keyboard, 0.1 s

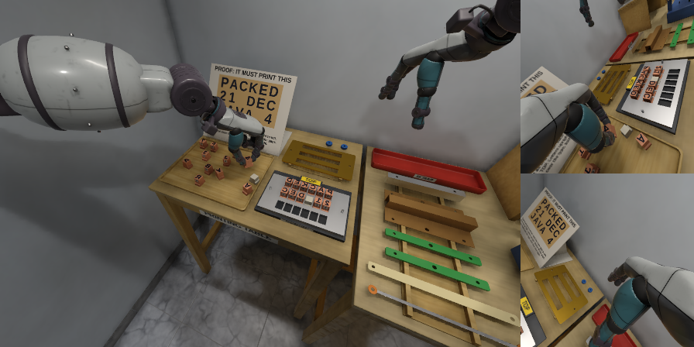R 343 236 459, 0 100 0, -5 0 100, 119, tips 21 -14 152, 30 130 154, 6 130 154. L -37 400 454, 0 100 0, -86 0 -51, 5, tips 21 -41 153, 24 -75 155, 9 -56 78. Base. Head -3 46. Camera 490, 0 72 70, 100 0 0

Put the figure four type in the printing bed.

L> d9 s12 q4 x5
